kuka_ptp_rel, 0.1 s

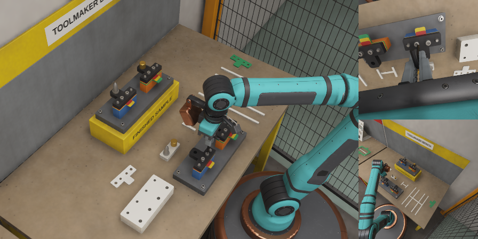R joints -31 -25 114 0 91 36, 350 171 176, 0 0 -100, 10 99 0, 6. Camera 147 1043 1292, 22 -62 -76, -91 -41 7

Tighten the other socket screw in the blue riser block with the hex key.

PTP_REL {A1 -0.48, A2 0.21, A3 -0.17, A4 0.16, A5 -0.15, A6 -3.69}
GRIP(0.0)
